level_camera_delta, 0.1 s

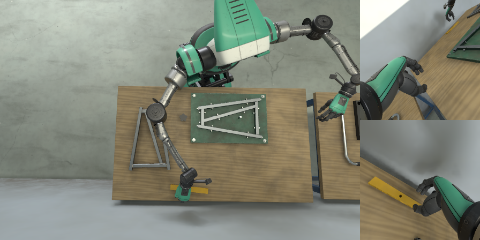R 27 1104 -252, -9 100 -2, -13 -3 -99, 36, tips 15 21 125, 24 72 125, 6 73 125, -10 40 66, -21 39 59. L 760 1031 160, -20 91 -37, 43 42 80, 36, tips 15 -21 124, 23 -72 126, 6 -73 126, -10 -41 66, -21 -40 59. Base. Camera 1200, 0 99 12, 100 0 0

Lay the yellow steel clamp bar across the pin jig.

R499499501500500500501t500500500m500500500r500500500l500500500 L499499501500500500499t500500500i500500500m500500500r500500500l500500499 B510501512
